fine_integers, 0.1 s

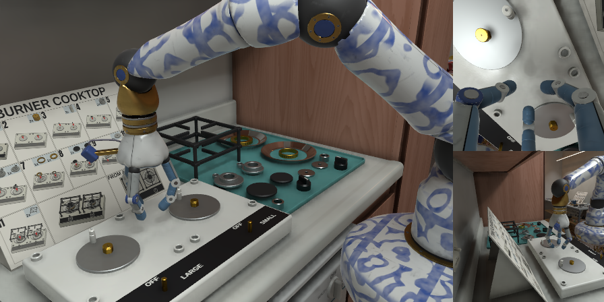R 523 288 96, 0 1 -100, 45 -89 -1, 39, tips 0 -27 147, 23 14 146, -24 14 146. Base. Camera -45 715 472, 61 -71 -36, -76 -65 -2
52325,28752,9588,-30497,-7296,-13,3874,0,-2741,14660,2332,1359,14633,-2388,1404,14647,0,0,0

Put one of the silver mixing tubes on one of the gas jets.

50523,23708,9388,-30392,-7854,103,3934,0,-2744,14671,2387,1406,14632,-2398,1406,14622,-7,-17,-2
